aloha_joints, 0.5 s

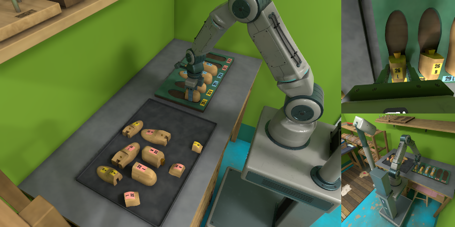R joints -1 36 -18 116 21 31 -33, 497 -110 48, 0 0 -100, 2 -100 0, 44. Torso joints 516. Base. Camera 202 727 802, 31 -63 -71, -90 -44 0
[-0.012, 0.625, -0.317, 2.028, 0.362, 0.543, -0.580, 0.40, 0.516, 0.000, 0.000, 0.000]

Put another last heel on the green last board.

[0.002, 0.650, -0.302, 2.026, 0.373, 0.518, -0.588, 0.37, 0.516, 0.000, 0.000, 0.000]
